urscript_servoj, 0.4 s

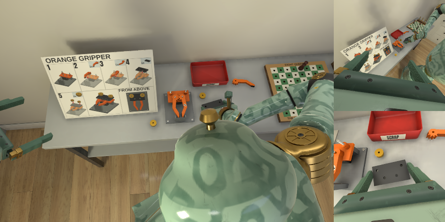R joints 52 63 -108 121 12 -77 -46, 367 -310 32, 65 -12 -75, -19 -98 -1, 95. L joints 51 72 -17 113 -86 91 -68, 423 266 466, 27 -77 -57, -96 -24 -13, 110. Torso joints 382. Base. Camera 97 67 993, 34 -17 -93, -47 -88 -1
servoj([0.9101, 1.1004, -1.8915, 2.1114, 0.2110, -1.3477, -0.8074]) # right
rq_move(36) # right
servoj([0.8977, 1.2518, -0.3011, 1.9756, -1.5082, 1.5902, -1.1832]) # left
rq_move(0) # left
set_torso([0.382])
set_base([0.000, 0.000, 0.0000])

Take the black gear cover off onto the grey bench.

servoj([0.8796, 1.0989, -1.9093, 2.0583, 0.1337, -1.2823, -0.7938]) # right
rq_move(1) # right
servoj([0.9001, 1.2504, -0.3027, 1.9761, -1.5103, 1.5909, -1.1815]) # left
set_base([0.000, 0.000, 0.0003])
